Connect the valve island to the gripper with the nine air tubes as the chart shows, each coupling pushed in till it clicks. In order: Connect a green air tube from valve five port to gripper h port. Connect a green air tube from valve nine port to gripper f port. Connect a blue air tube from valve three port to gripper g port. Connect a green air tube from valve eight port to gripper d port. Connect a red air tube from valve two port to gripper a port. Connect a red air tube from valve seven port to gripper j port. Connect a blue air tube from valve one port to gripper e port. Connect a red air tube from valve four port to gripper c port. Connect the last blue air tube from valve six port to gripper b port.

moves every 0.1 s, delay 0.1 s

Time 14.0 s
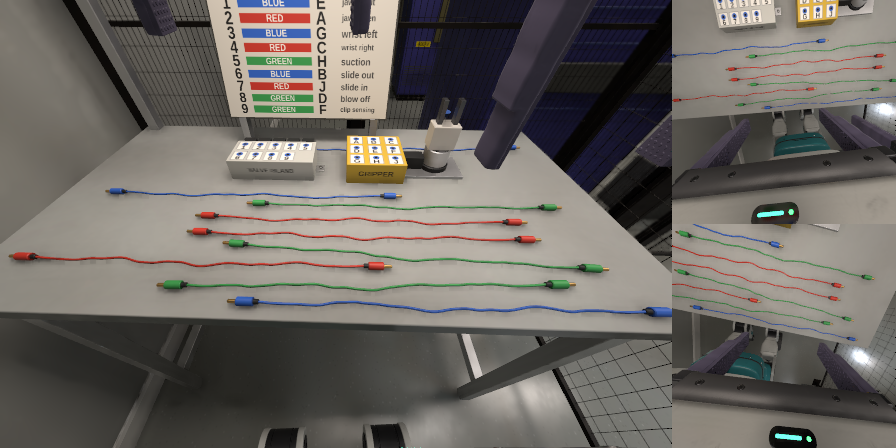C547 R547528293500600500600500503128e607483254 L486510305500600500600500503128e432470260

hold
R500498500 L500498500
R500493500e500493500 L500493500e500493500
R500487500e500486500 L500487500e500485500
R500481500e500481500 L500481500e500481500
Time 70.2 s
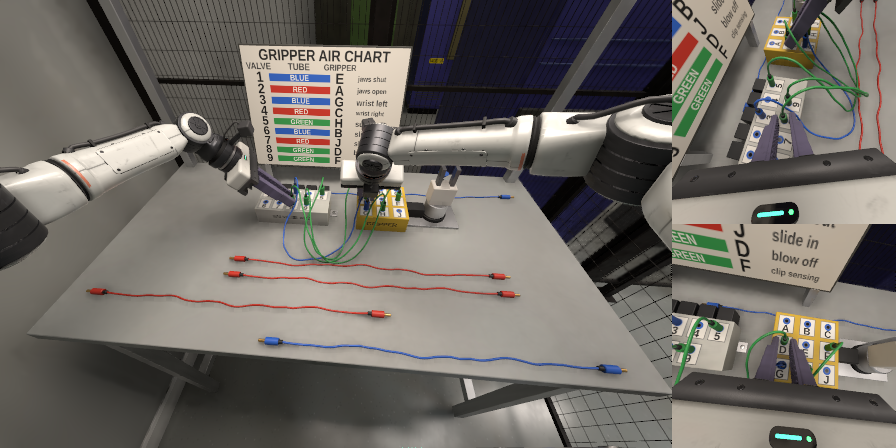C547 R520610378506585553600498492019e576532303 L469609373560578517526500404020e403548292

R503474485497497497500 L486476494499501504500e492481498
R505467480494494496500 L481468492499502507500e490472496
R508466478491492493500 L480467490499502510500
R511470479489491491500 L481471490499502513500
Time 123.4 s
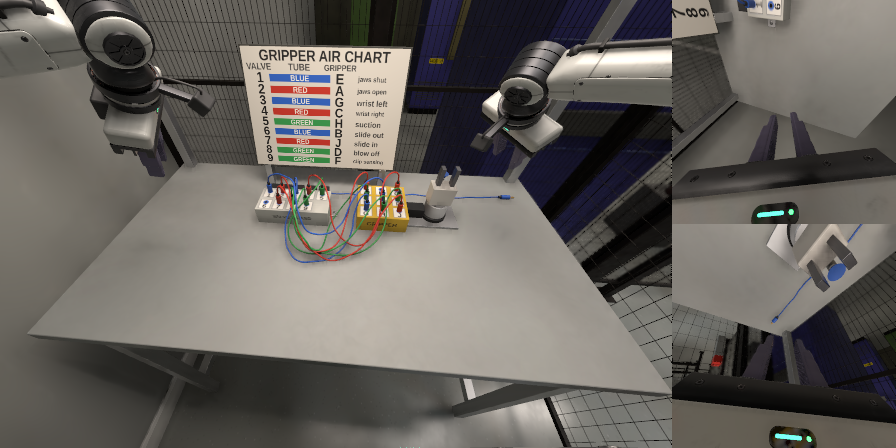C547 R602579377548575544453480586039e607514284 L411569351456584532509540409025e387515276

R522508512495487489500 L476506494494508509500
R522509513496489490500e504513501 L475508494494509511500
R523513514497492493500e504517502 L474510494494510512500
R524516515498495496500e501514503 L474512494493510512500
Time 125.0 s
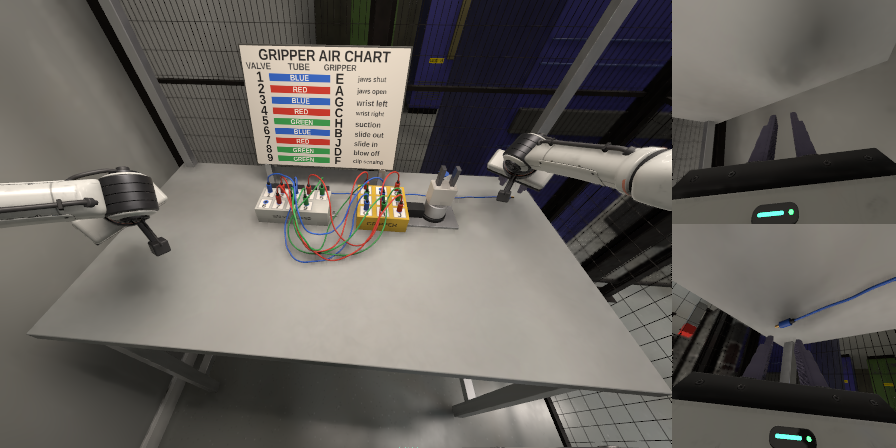C547 R633615396552570549432500573039e601541293 L377601343431561538451500413025e376529268

hold
hold
R501505498500503499497
R501511496500505499497
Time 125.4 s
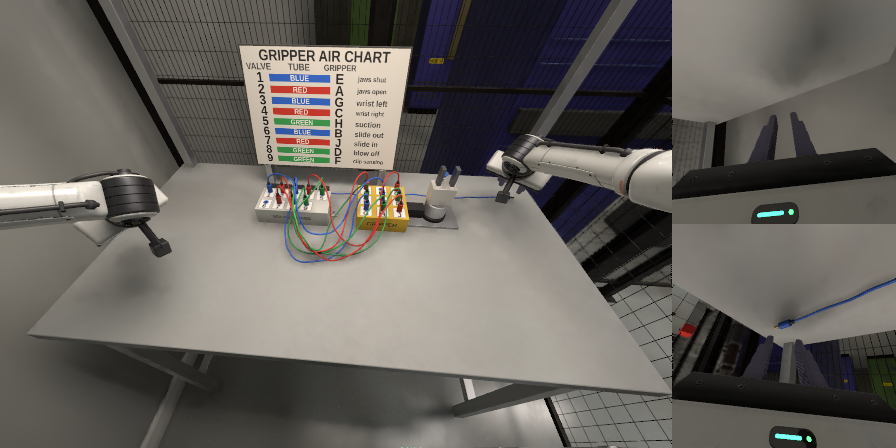C547 R633615396553570549432500573039e601541293 L377601343431561538451500413025e376529268

R500517496500504500500
R500518497500503500500
R500514499
R500509500
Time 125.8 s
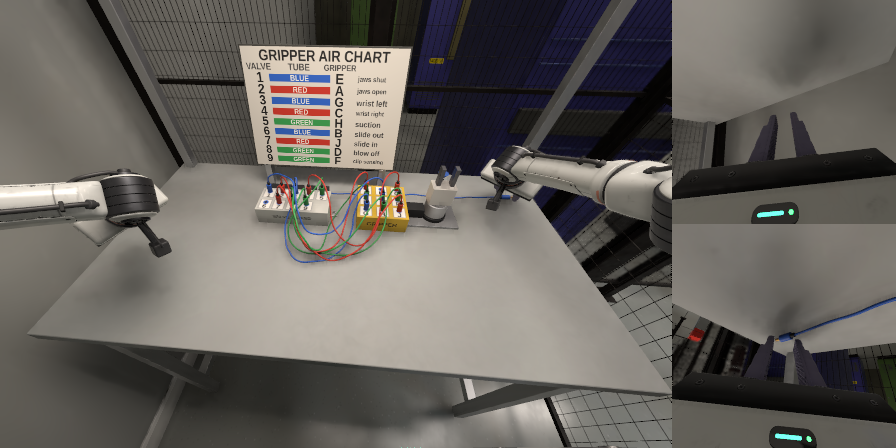C547 R633621394556569546436500577036e598545294 L377601343431561538451500413025e376529268

R499504500
R499502500
hold
R500501500500500500464
hold
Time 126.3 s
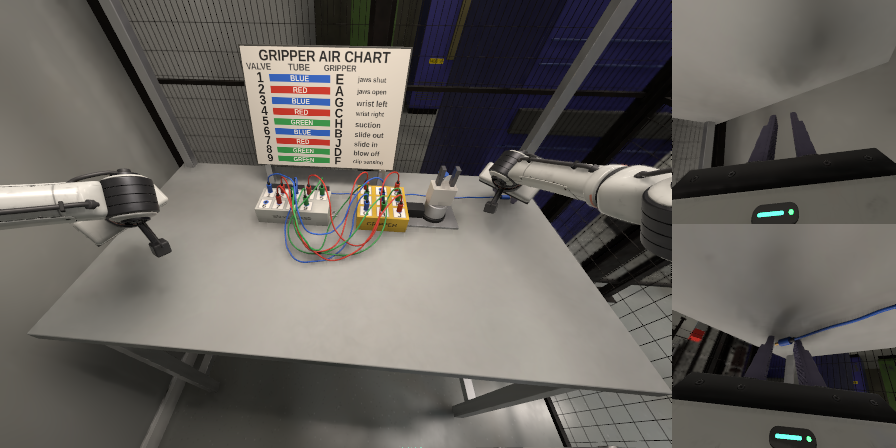C547 R633624394556569546436500577036e597547295 L377601343431561538451500413025e376529268

hold
hold
hold
hold
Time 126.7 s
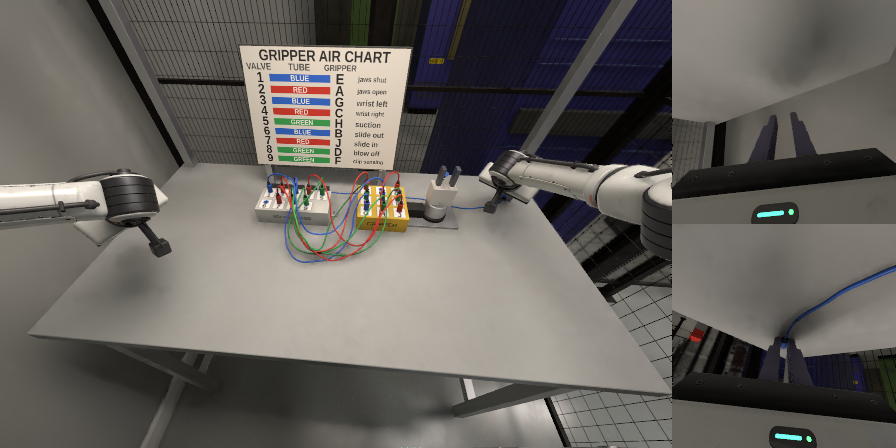C547 R632624394556569546436500577012e597547295 L377601343431561538451500413025e376529268

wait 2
R501496500
R501489500
R500478501e506483497
R500469501502499501500e511478497
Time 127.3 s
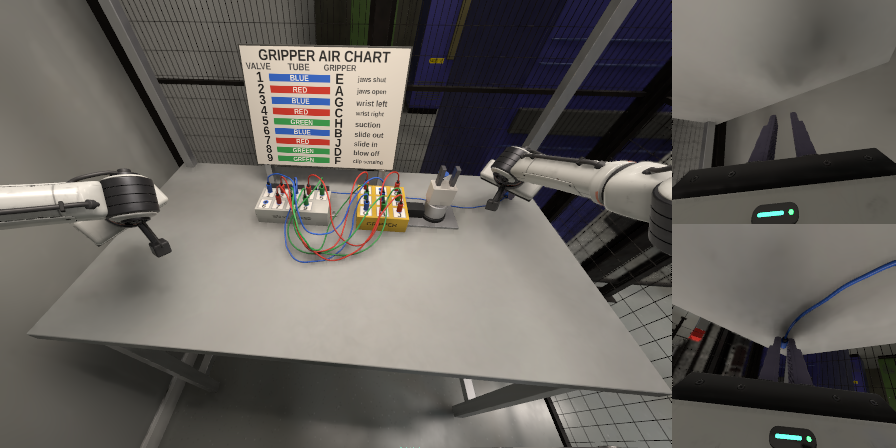C547 R633622394556569546436500577012e598545294 L377601343431561538451500413025e376529267

R500459502504499501500
R499451505506499501500
R500448507508498501500
R499445508510497501500
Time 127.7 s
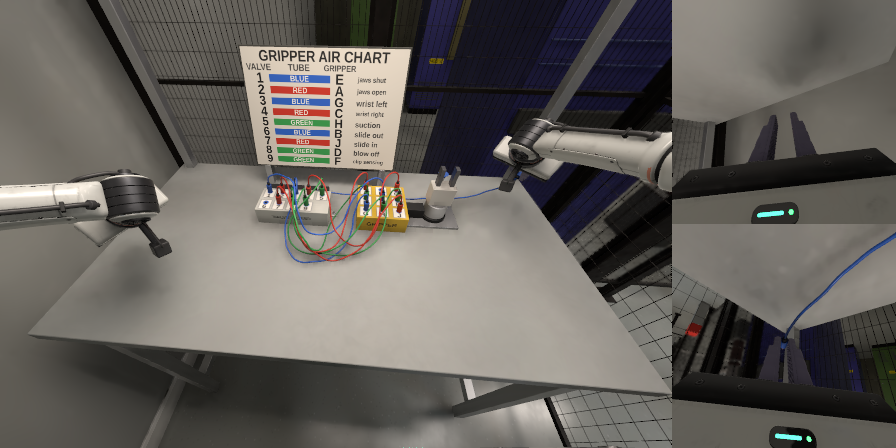C547 R632605395554567551435495576012e604535291 L377601343431561538451500413025e376530268

R499444509511497501500e514476485
R500444510512497501500
R499445510513497502500
R499445509513497502500
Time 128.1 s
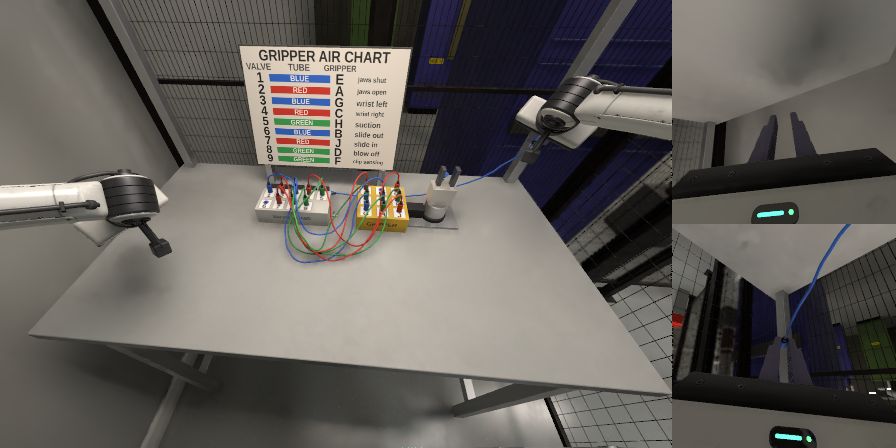C547 R632577400550557565432480570012e611525284 L377601343431561538451500413025e376529268

R499444508512497501500
R499445507512496502500
R499447506513496502500e509489486
R500448504513496502500
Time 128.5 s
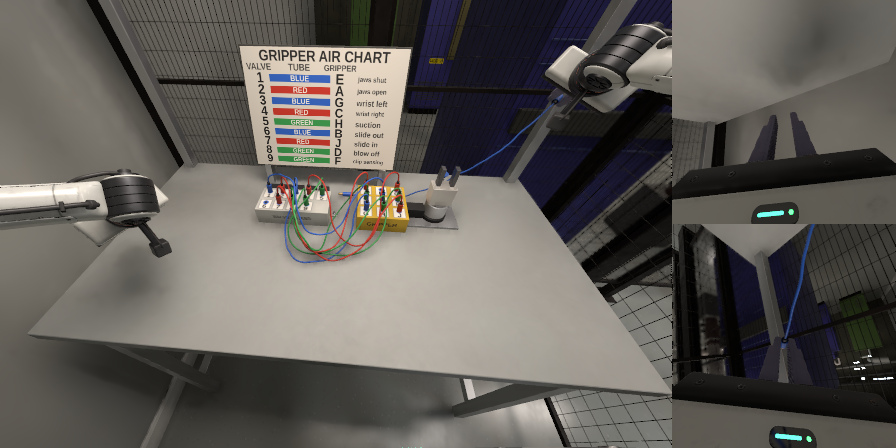C547 R632552403545545577429465561012e616520278 L377601343431561538451500413025e376529268

R499450503513496503500
R499451502512496504500
R499450501512495504500
R500450500513495504500
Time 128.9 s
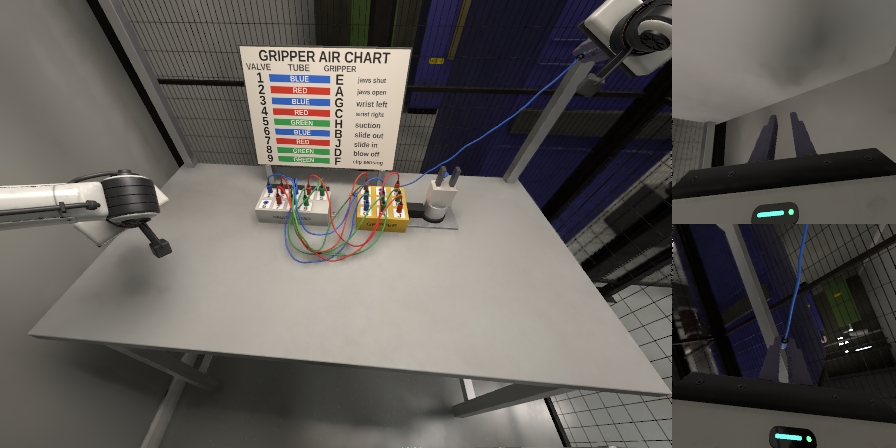C547 R631530404538531587428451549012e619517273 L377601343431561538451500413025e376530268

R500451500513495503500e505495490
R500453499512496503500e503494492
R499456498511495504500e503496493
R499460497510495504500e503497494
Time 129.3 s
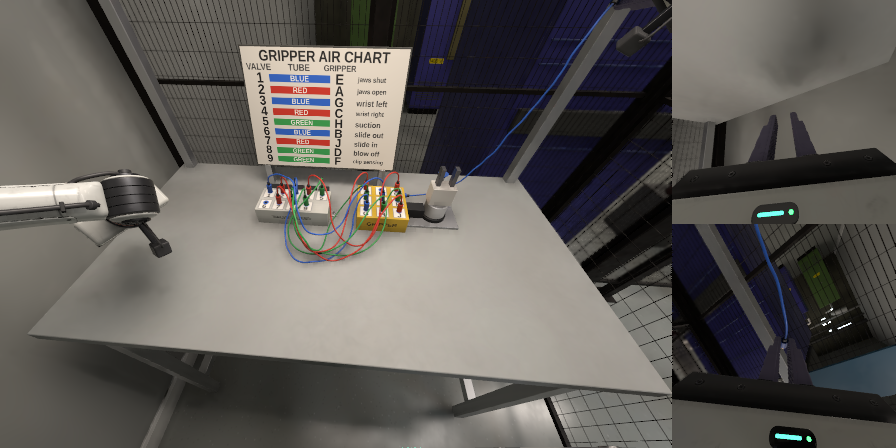C547 R631508404530516594428439533012e621515268 L377601343431561538451500413025e376529268

R500464496509495504500e503497494
R500468494508495504500
R498473490506495503500
R497478485505495503500
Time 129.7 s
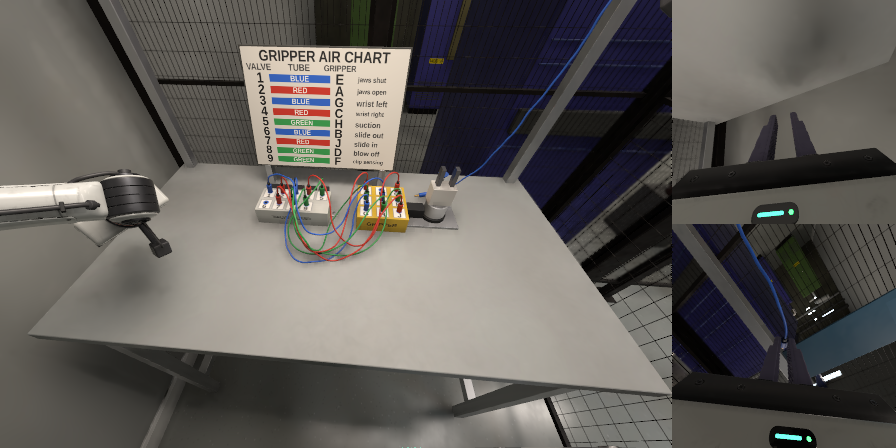C547 R631493401522505597430431519012e623514265 L377601343431561538451500413025e376529268

R496485478503495503500
R495490471501494503500
R493495465499494502500
R491498460498494502500
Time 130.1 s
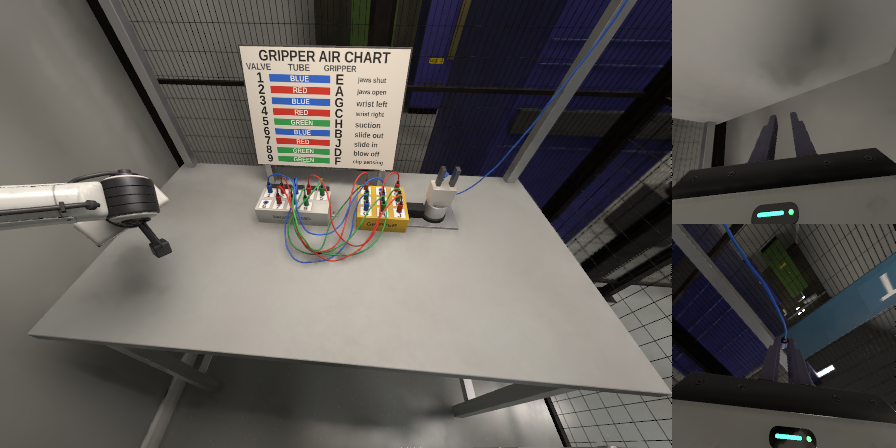C547 R629487390514502599432428511012e627516258 L377601343431561538451500413025e376530268

R491500458497494502500
R491501457496493502500
R491502456496493501500
R490502456496493501500
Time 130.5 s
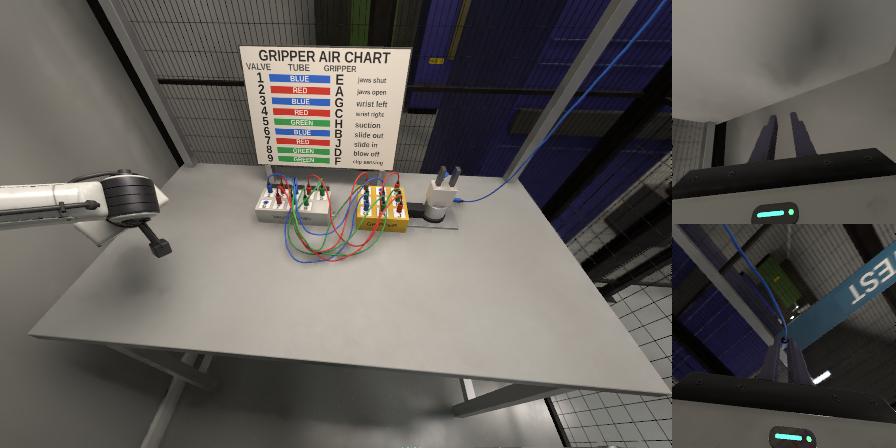C547 R625487374506506600433426508012e634523245 L377601343431561538451500413025e376530268

R490502455496492501500
R491501454495491500500
R491501453495490498500
R490501452495490498500
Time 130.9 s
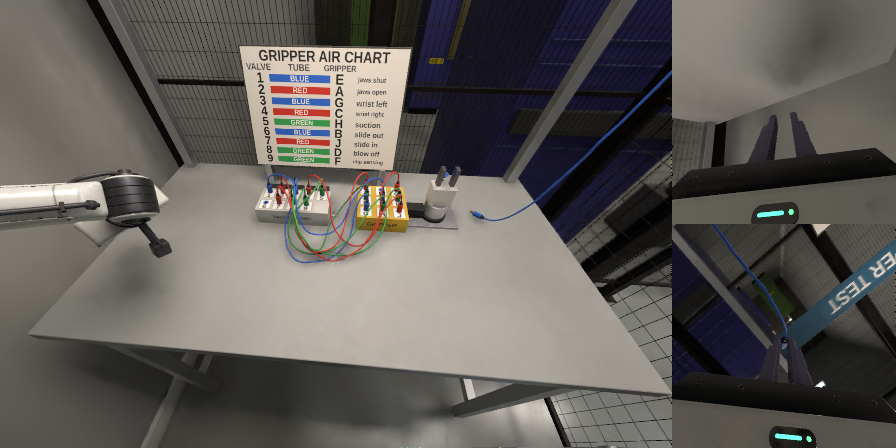C547 R621487351493512599433426504012e637532235 L377601343431561538451500413025e376530268

R491501452495490498500
R491500451494489498500
R490500451494489498500
R491501454495490498500
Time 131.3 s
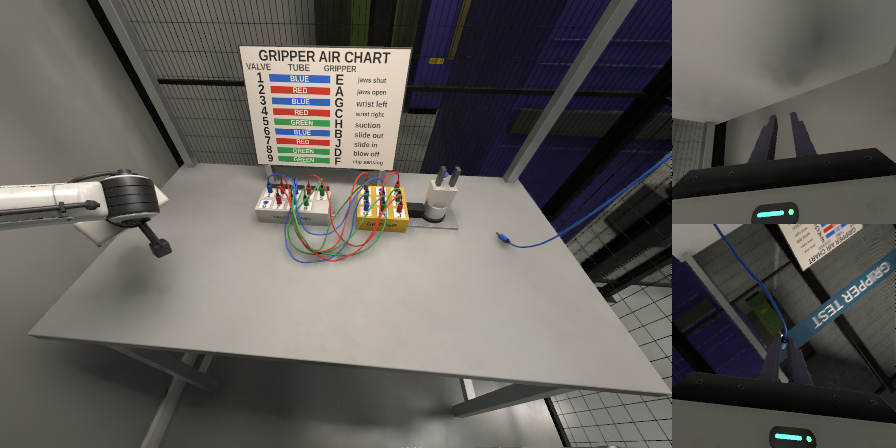C547 R617487329478519596430429498012e637539229 L377601343431561538451500413025e376530268

R495501472496494498500
R498500491498497499500
R499501500499499500500
hold
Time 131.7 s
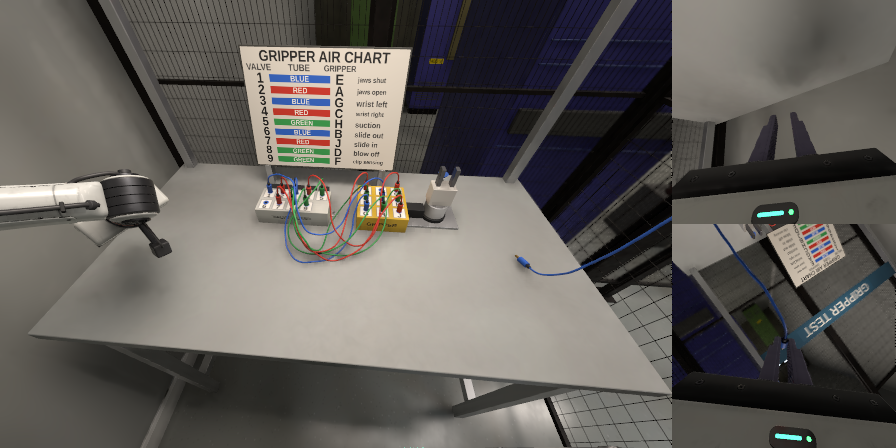C547 R615487319471523593429430495012e637540227 L377601343431561538451500413025e376530268

hold
hold
hold
R494501482498496499500
R487502465496491497500
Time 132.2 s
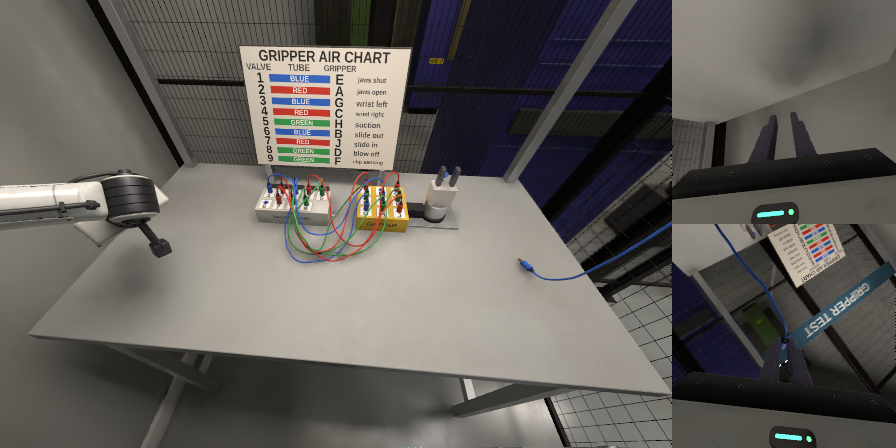C547 R615488319471524593429430496012e637541227 L377601343431561538451500413025e376530268

R480505465496489496500
R473510475497488495500
R464515487497487493500
R457518496498487492500
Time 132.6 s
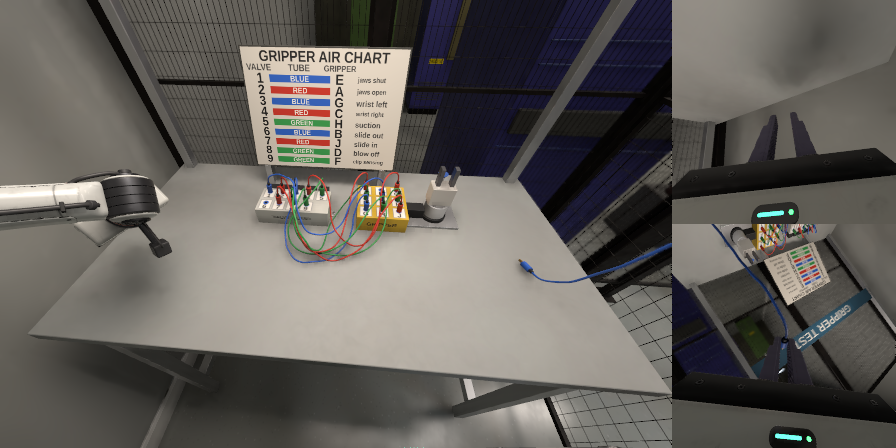C547 R607490306460530587426434488012e637542226 L377601343431561538451500413025e376530268

R452520502498486491500
R450522506499486491500
R450523508499486491500
R450523508499487491500
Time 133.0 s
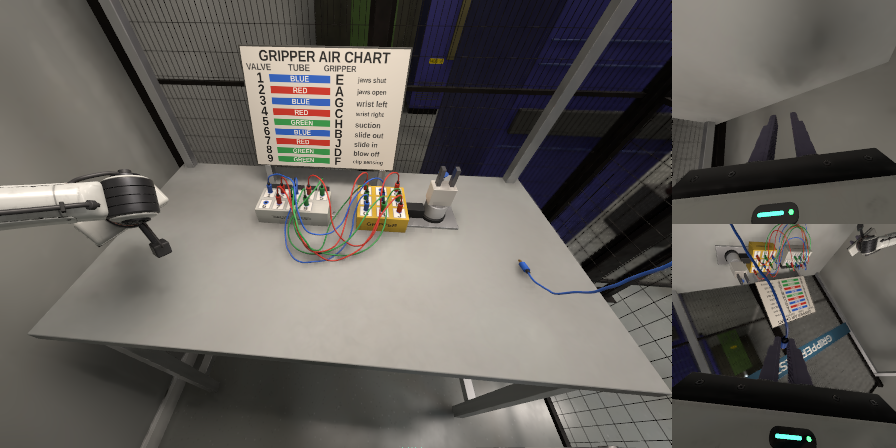C547 R586499306448538576421444474012e637541226 L377601343431561538451500413025e376530268

R449523508500487491500
R449523508500486491500
R450523508499486492500
R451523508499487492500
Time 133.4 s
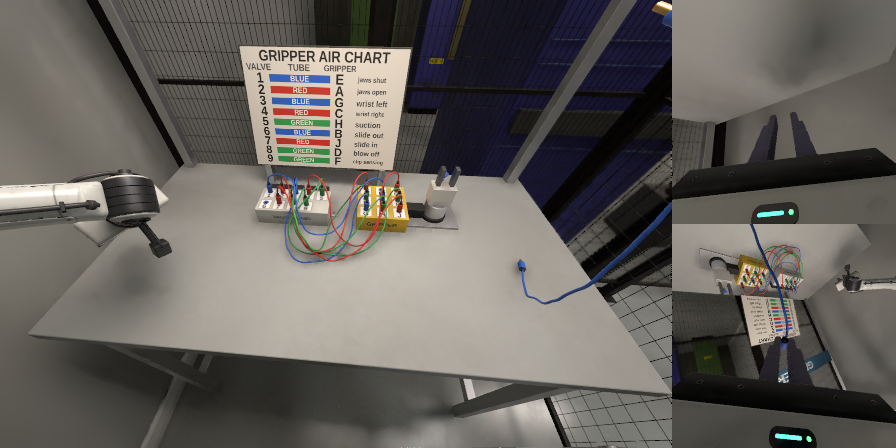C547 R563509310440547564421455459012e637535231 L377601343431561538451500413025e376530268

R451524507500487491500
R452524507500488491500e493476525
R454526507501489492500
R456528507501491493500
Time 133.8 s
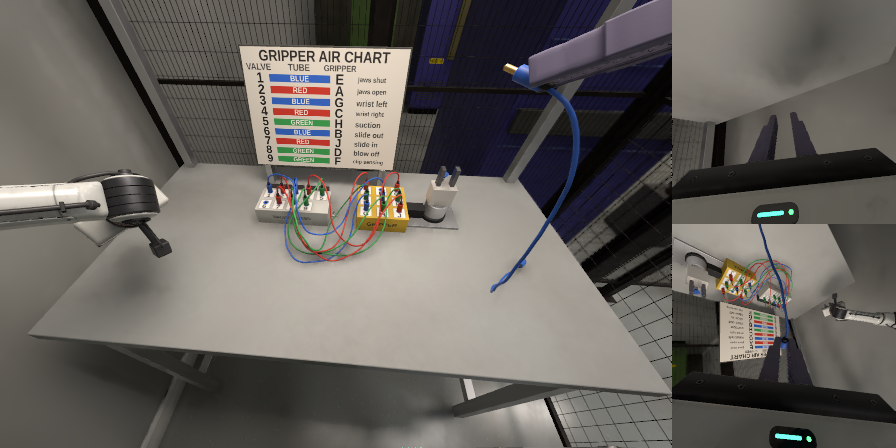C547 R542520313435557551425465444012e634525242 L377601343431561538451500413025e376529268

R458533507502492494500
R460535506503493495500
R462537506503495496500
R463538506503496496500e484487527
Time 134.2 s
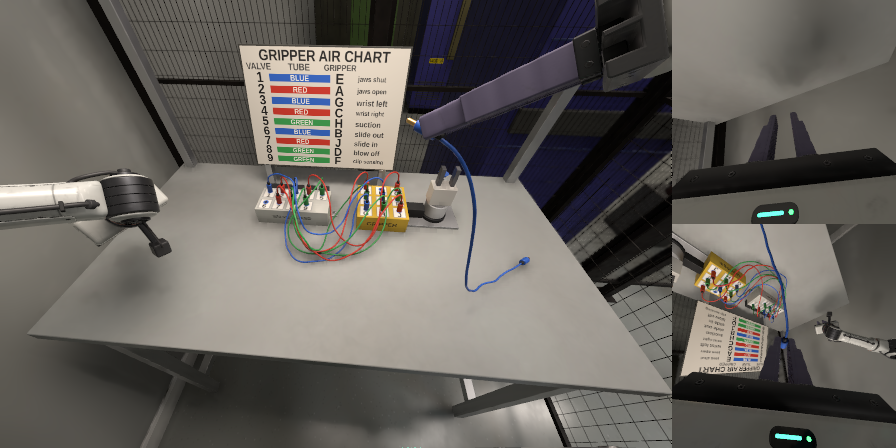C547 R525532316435562544429473434012e629518254 L377601343431561538451500413025e376529268

R463538505503496496500e481486529
R463538505504496496500e477488532
R463539506504496496500
R463538506504496496500
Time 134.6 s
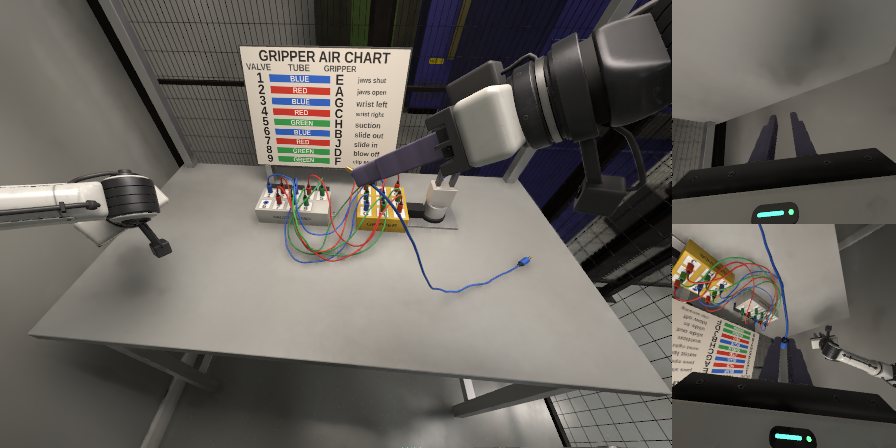C547 R506552318437565542433482428012e620512268 L377601343431561538451500413025e376530268

R463538506504496496500
R463538507503496496500
R463538507503496496500
R463538507504496496500
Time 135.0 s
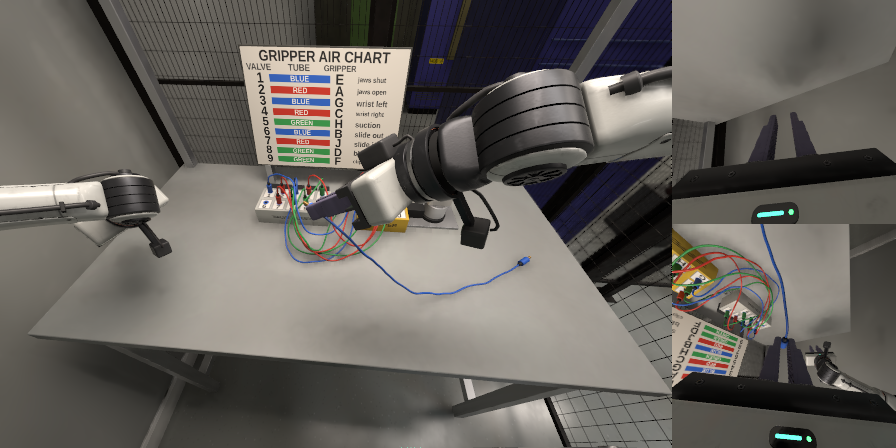C547 R491567320438567541437489423012e605512285 L377601343431561538451500413025e376530268

R463538507504497497500
R463538508503497497500
R463538510503498498500
R464538511503499498500
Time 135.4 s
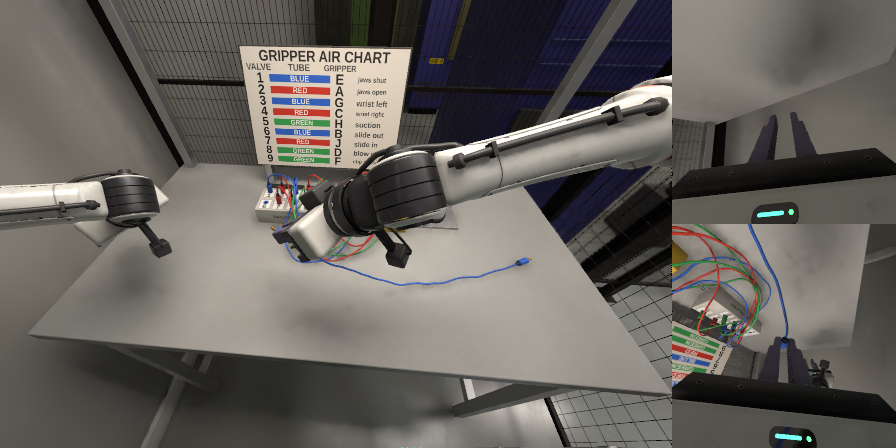C547 R475584322440569540442496419012e585519298 L377601343431561538451500413025e376530268

R464538512502499499500
R465538513
R467537513
R470535512
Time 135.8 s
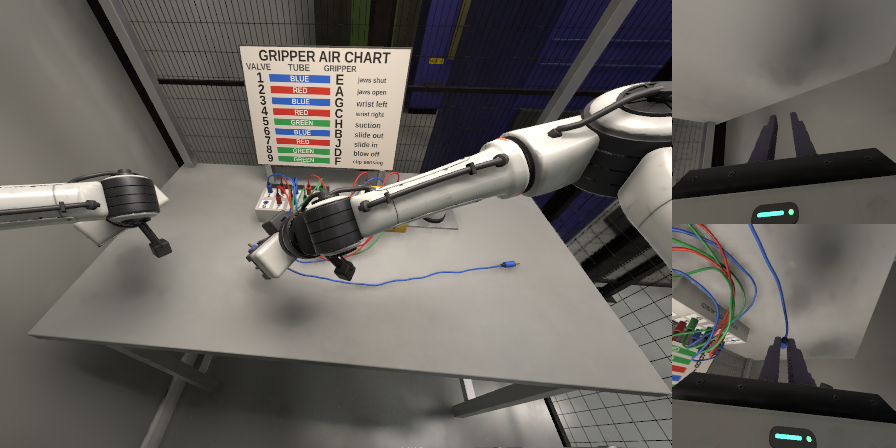C547 R456604327441570540444499417012e567532304 L377601343431561538451500413025e376530268

R475532511
R482528509
R489521506
R495514505
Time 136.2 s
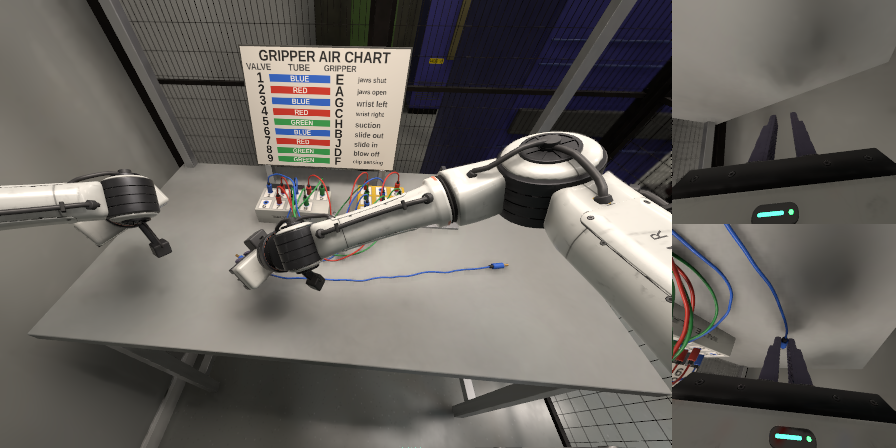C547 R445618330440570540444499417012e555543305 L377601343431561538451500413025e376530268

R498509503
R499505502
hold
hold
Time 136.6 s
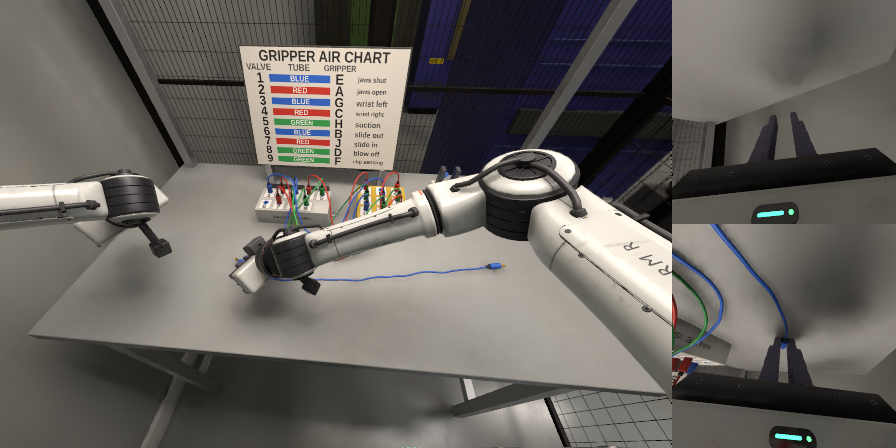C547 R444623332440569540444500417012e553547304 L377601343431561538451500413025e376530268

hold
R500500500500500500510
R500500500500500500507
hold
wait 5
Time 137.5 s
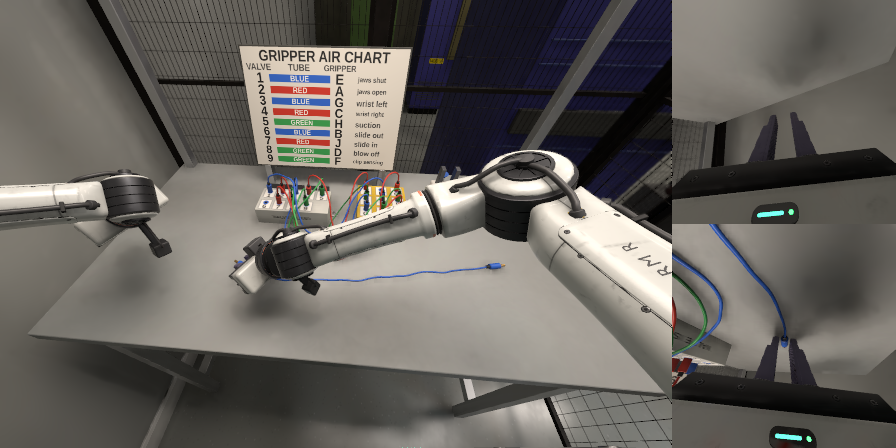C547 R443623332440569540444500417019e553547304 L377601343431561538451500413025e376530268

R503497499500501500500 L501498500
R508493498500502500500 L501495500
R514489496501505500500 L503492500
R521486495501510500500 L506490499
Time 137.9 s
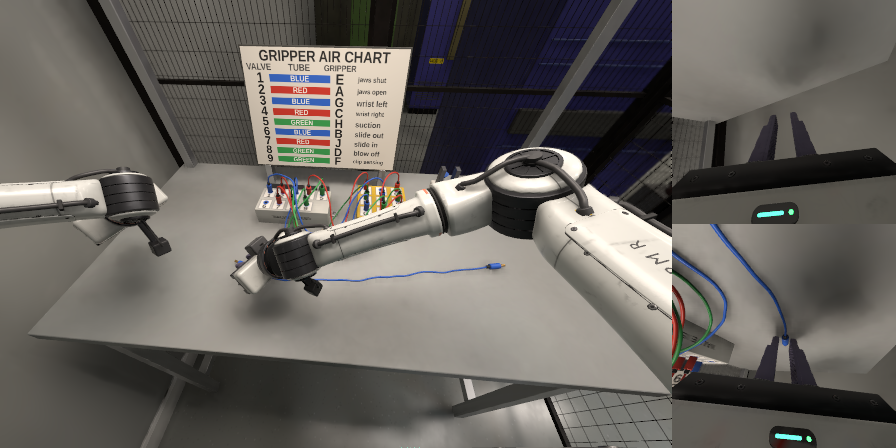C547 R446621331441569542442500419019e554546304 L377600343431561538452500413025e376529268

R526486494501514499500 L508490499
R528487496502517499500 L509492498
R530489497502518499500 L510494498
R532491497502518499500 L512495498
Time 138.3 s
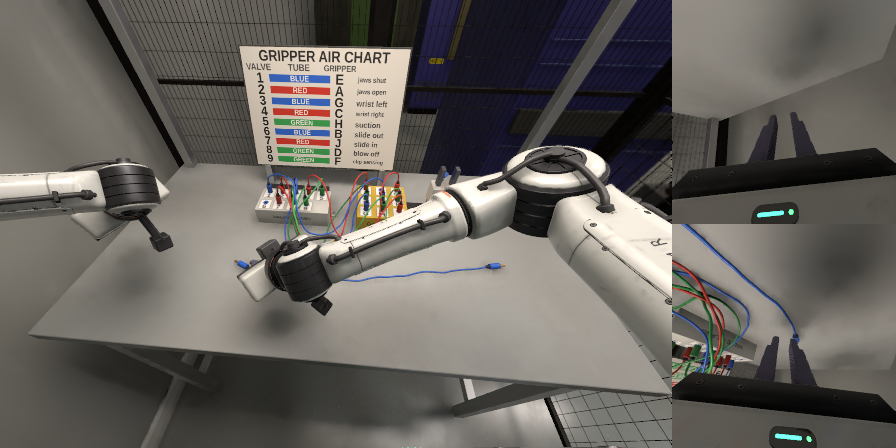C547 R458615329453568556425502434019e559546304 L381596342431561538451500413025e376528268

R534492498502519499500 L514496498
R537492499502519499500 L515497498
R539493499502519499500 L516499498
R541494499502519499500 L517500497
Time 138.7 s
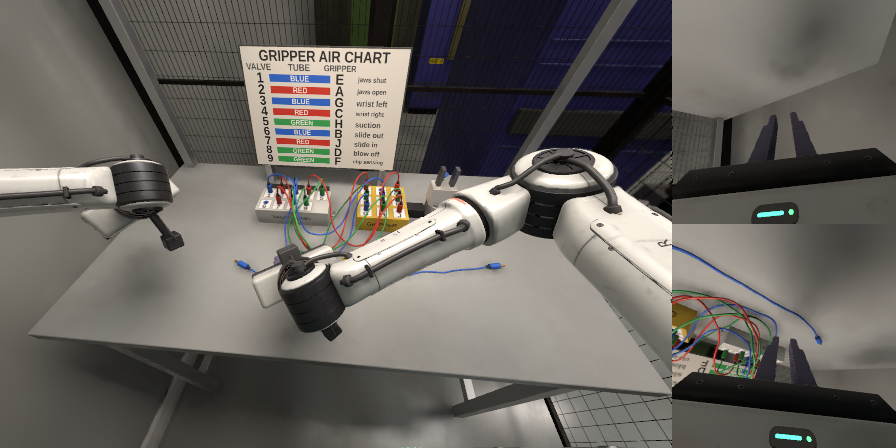C547 R473611328470567568410504457019e562546304 L387594341431561538451500413025e378527271

R543495499502519499505 L518500497
R545495500502519499500 L519501497500501500500
R546495501502519499500 L519502497
R547496501502519499500 L520502496
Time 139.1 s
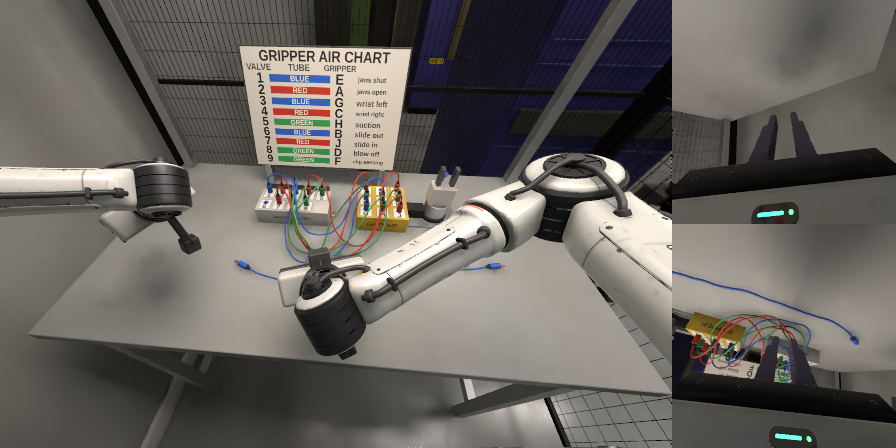C547 R492608327491565576401505484019e565548304 L395595340431561539451500413025e382527275

R548497500502519499500 L521503496
R549498500502519498500e511494500 L521504497
R549499501502519498500e507481501 L521504497e515499513
R550498502502519499500e507472501 L521504496
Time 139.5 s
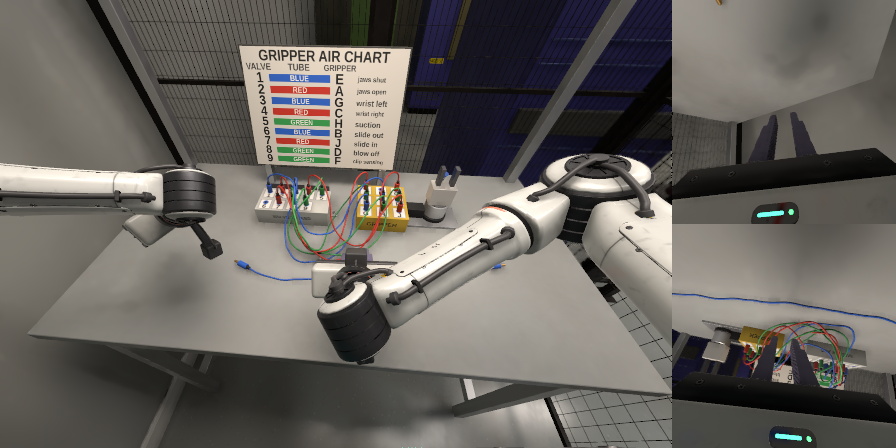C547 R513607327513562577401506512024e571547303 L405596339431561539451500413025e387528280

R550499502502519499500e507471501 L522505496
R549499502501520499500e506470499 L522506496
R548499502501519499500e504470498 L522507497e517501512
R548500501502519499500e508478497 L522507497e519497512
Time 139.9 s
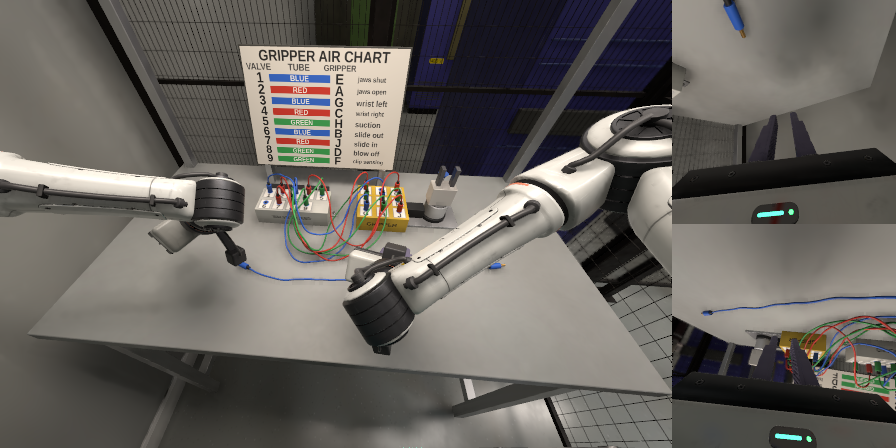C547 R532606328532560573407506536024e574535303 L413598337431561539451500413025e394528286

R547501501502519499500e515492496 L521506496e521495512
R545501502501519499500 L520507497
R544502502501519499500 L520508497e519501510
R542502502502518499500 L520509497e521498510
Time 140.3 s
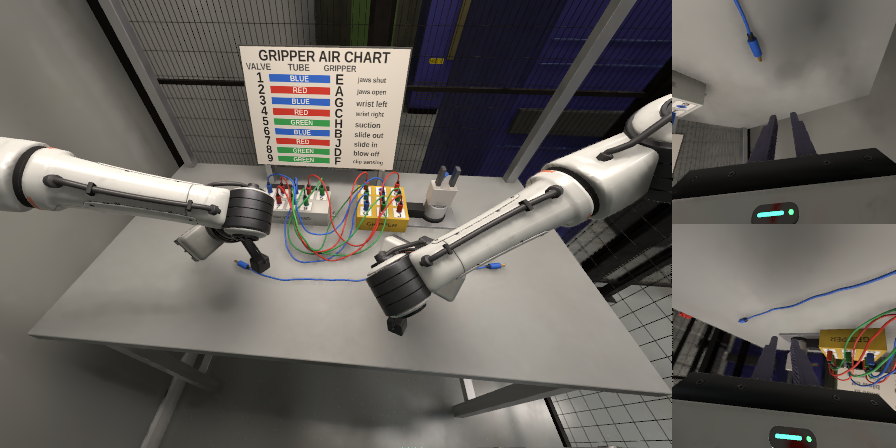C547 R556606329555558561423505564024e581530301 L424601335431561539451500413025e403528291

R540503502502518499500 L519508497e521498509
R538504502502519499500 L518508497
R536504501502519499500 L517509497
R533504502502518500500 L516509497e516504506
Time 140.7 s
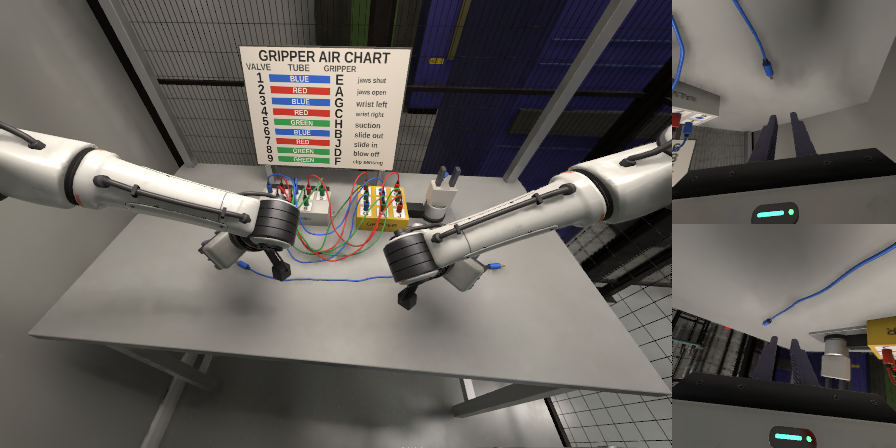C547 R573608330571555544445504583024e589532299 L432605334431561539451500413025e412528296

R530504502502518500500 L514509497e517497505
R528505501502518499500 L513509498e516496504
R526507501502516499500 L512510498
R525509502502514500500 L512513498
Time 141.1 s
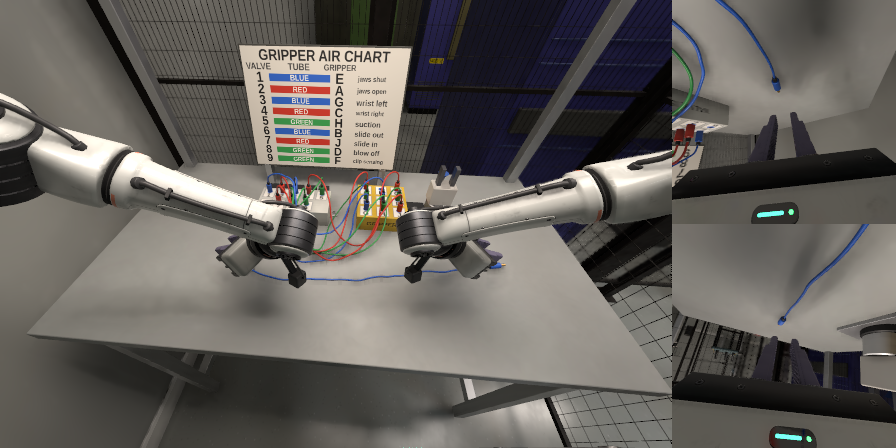C547 R587610330581554524470502595024e594535297 L438609333431561539451500413025e420528298

R521510502501511500500 L510514498
R515510501501506500500 L507512499
R509507500501502500500 L504508500
hold
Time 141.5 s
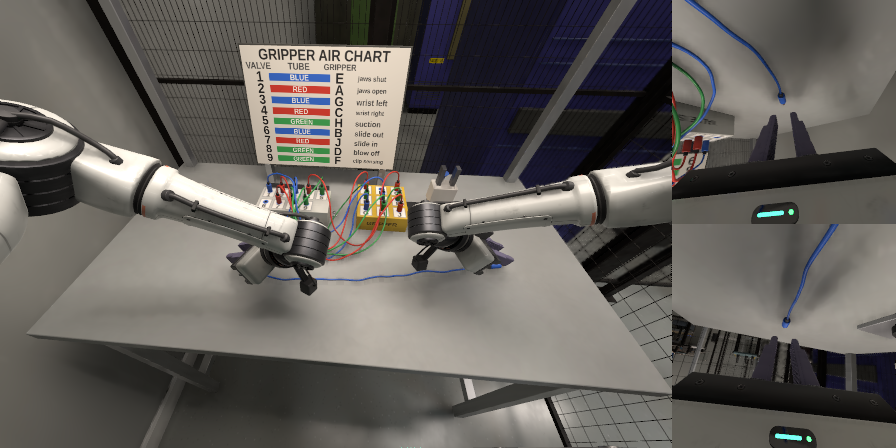C547 R594614331583553514483500599024e596538295 L442614332431561539451500413025e425533299

R500500500500500500500 L501501499
hold
L500500500
hold
R500501500500500500497 L500501500500500500497
R499506500500502500500 L500505499
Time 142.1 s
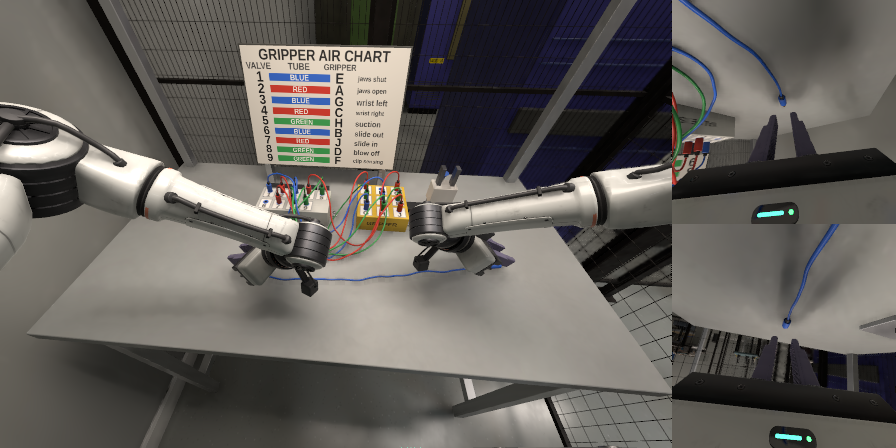C547 R595614331584553514484500599024e597538295 L442615332431561539451500413025e425533300

R498512499500504500500e490507505 L500511498500499500500
R499516499500503500500 L501516498500498499500
R499518500500502500500 L501518499
R500515500 L500514500
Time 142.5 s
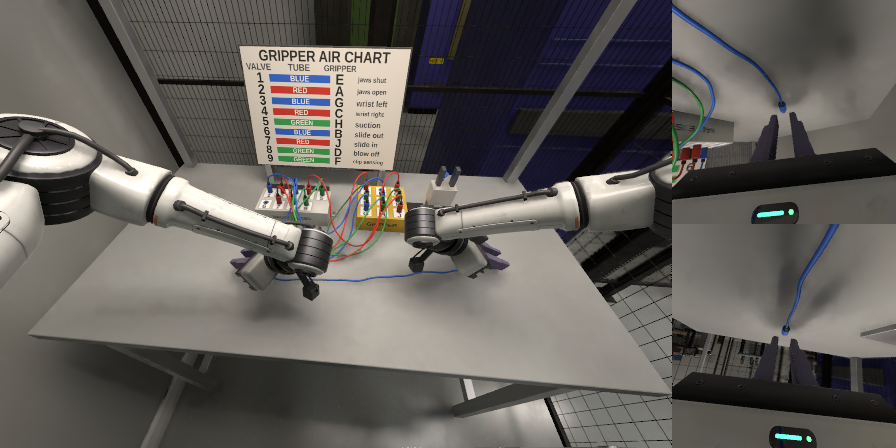C547 R595619331584553510488500599021e594541297 L443620331431562538452500412022e427537300

R500509500 L500509500
R500504500 L500504500500500500500
hold
L500501500
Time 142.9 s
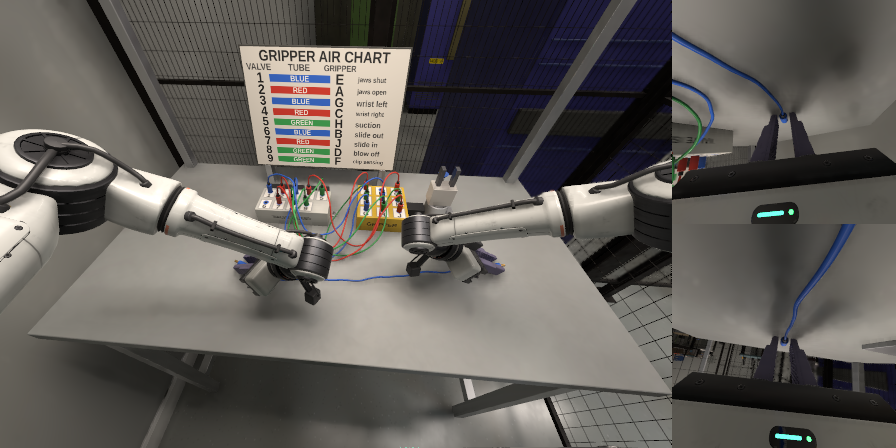C547 R595624331584553509489500599021e593544297 L443624331431562538452500412022e428540300

R500501500500500500478 L500501500500500500478
hold
hold
hold
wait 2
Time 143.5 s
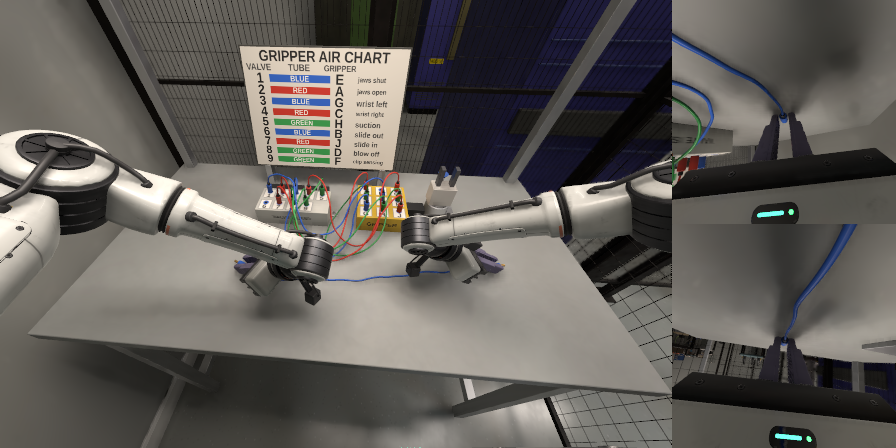C547 R595624331585552510489500599013e592544297 L443624331431561538453500412018e428540300

hold
hold
R499495501500501501500 L500495501500500499500
R497488502501502503500 L500488502500499497500
R495479504504505505500 L500481504499498494500
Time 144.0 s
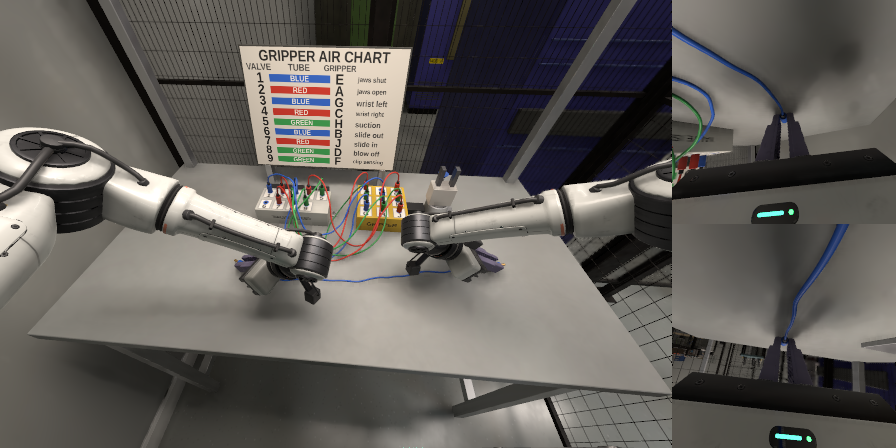C547 R595622331584553509490499599012e593544297 L443622331431562537453501412013e427539300

R493474507507508507500 L501477505499497491500
R491474509509510509500 L501479506498495489500
R490477510510511510500e502475498 L501481508498495487500
R488478511510511510500e499475499 L501483509499495486500e476484491
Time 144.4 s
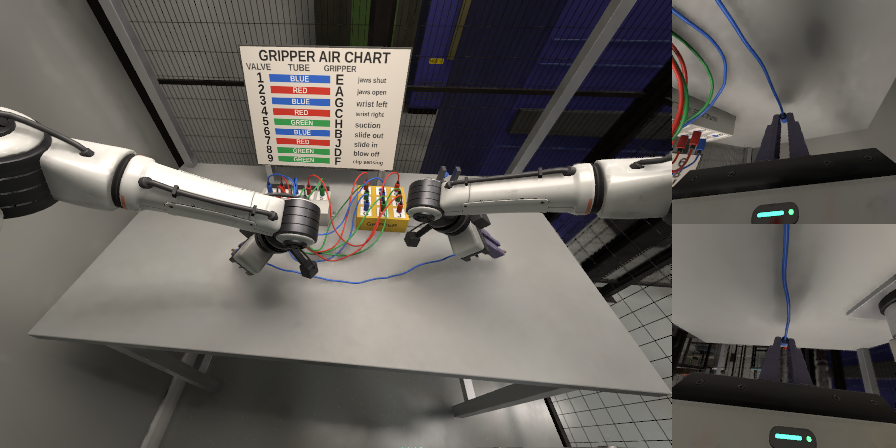C547 R592613334579561506501489599012e596538296 L443614333438571533457505410013e419532298

R485478513510511510500e500483498 L501483510499495487500e480487492
R485479514510512511500e498482499 L502484511498495487500e479491491
R484480516510512511500e497482499 L502486512498495486500
R481480517511511510500e496487500 L502487513499495486500
